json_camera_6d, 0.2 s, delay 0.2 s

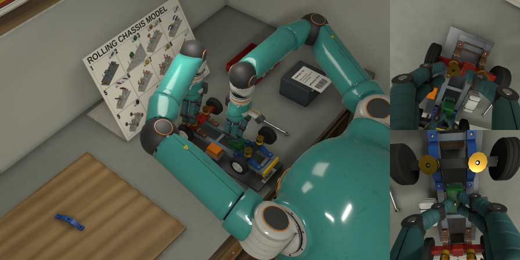R 126 14 1611, 0 67 74, -62 58 -53, 5, tips 0 -12 145, 12 11 147, -12 10 147. L -3 -49 1640, 1 67 74, 37 -69 62, 30, tips 0 24 145, 12 -23 147, -12 -23 147. Base. Camera 1315, -1 -67 -74
{"right": {"position": [0.126, 0.014, 1.611], "rotation": [0.785, 0.457, -0.419, -0.620, 0.583, -0.525], "gripper": 0.005, "thumb": [0.000, -0.012, 0.145], "index": [0.012, 0.011, 0.147], "middle": [-0.012, 0.010, 0.147]}, "left": {"position": [-0.003, -0.049, 1.640], "rotation": [-0.930, -0.266, 0.253, 0.367, -0.693, 0.621], "gripper": 0.030, "thumb": [0.000, 0.024, 0.145], "index": [0.012, -0.023, 0.147], "middle": [-0.012, -0.023, 0.147]}, "base": [0.000, 0.000, 0.000]}

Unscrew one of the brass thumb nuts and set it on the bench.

{"right": {"position": [0.127, 0.021, 1.620], "rotation": [0.785, 0.453, -0.422, -0.619, 0.585, -0.524], "gripper": 0.006, "thumb": [0.000, -0.013, 0.147], "index": [0.012, 0.009, 0.147], "middle": [-0.012, 0.011, 0.147]}, "left": {"position": [-0.002, -0.048, 1.641], "rotation": [-0.256, -0.716, 0.649, 0.967, -0.198, 0.162], "gripper": 0.030, "thumb": [0.000, 0.024, 0.145], "index": [0.012, -0.023, 0.147], "middle": [-0.012, -0.024, 0.146]}, "base": [0.000, 0.000, 0.000]}
